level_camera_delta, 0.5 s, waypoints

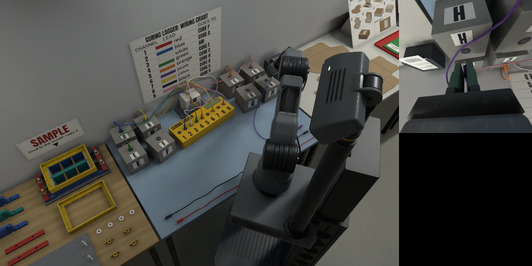R 323 1081 1237, -27 87 42, -84 0 -55, 10. Base. Camera 1242, -3 78 62, 100 4 0

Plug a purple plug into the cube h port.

R512466510500468500490 B500500500
